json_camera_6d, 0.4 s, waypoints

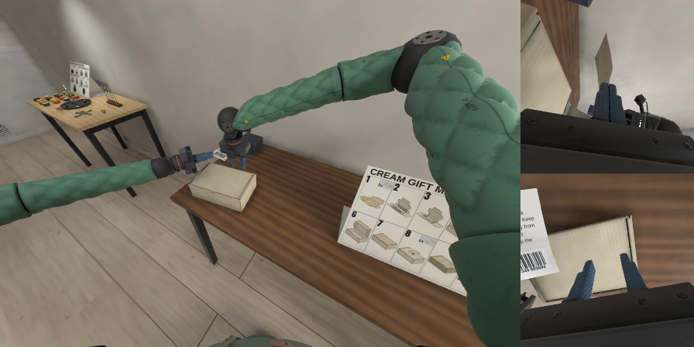R -93 -34 733, 3 69 73, 94 23 -26, 40. L -222 -83 774, 89 -29 35, -1 -77 -64, 0. Base. Head 0 41. Camera 626, 0 -74 -67
{"right": {"position": [-0.093, -0.034, 0.733], "rotation": [0.349, -0.689, 0.635, 0.937, 0.234, -0.260], "gripper": 0.040}, "left": {"position": [-0.222, -0.083, 0.774], "rotation": [-0.457, -0.563, 0.689, -0.007, -0.772, -0.635], "gripper": 0.000}, "base": [0.000, 0.000, 0.000], "head": [0.000, 0.721]}

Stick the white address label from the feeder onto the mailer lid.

{"right": {"position": [-0.093, -0.034, 0.733], "rotation": [0.349, -0.690, 0.635, 0.937, 0.234, -0.260], "gripper": 0.040}, "left": {"position": [-0.239, -0.010, 0.712], "rotation": [-0.477, -0.503, 0.721, -0.034, -0.809, -0.587], "gripper": 0.000}, "base": [0.000, 0.000, 0.000], "head": [0.000, 0.721]}
